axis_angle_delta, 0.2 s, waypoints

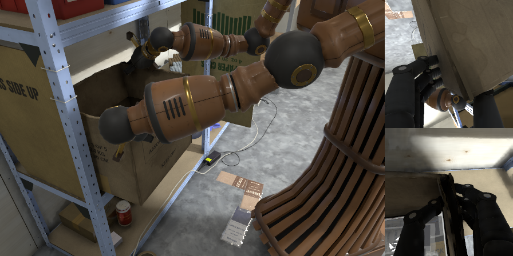R 574 -508 766, 40 -64 -65, -76 -63 16, 7, tips 0 -12 145, 23 14 147, 0 13 147, -23 11 146. L 605 -139 768, -26 -81 -52, 78 -50 38, 11, tips 0 11 144, 23 -23 146, 0 -18 147, -23 -12 146. Camera 680 536 1204, -26 -78 -57, -95 32 0

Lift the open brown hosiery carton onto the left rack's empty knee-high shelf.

right position: -0.2 0.1 0.4; rotation: -0.92 -0.29 -0.25 0.2; gripper: 0.0; thumb: 0.0 2.0 -1.0; index: 0.0 -1.2 -0.4; middle: 0.0 -1.3 -0.5; ring: 0.0 -1.2 -0.5
left position: 0.2 0.0 0.3; rotation: -0.63 -0.60 0.49 0.7; gripper: 0.0; thumb: 0.0 -2.0 -1.1; index: 0.0 1.1 -0.3; middle: 0.0 1.2 -0.3; ring: 0.0 1.1 -0.4
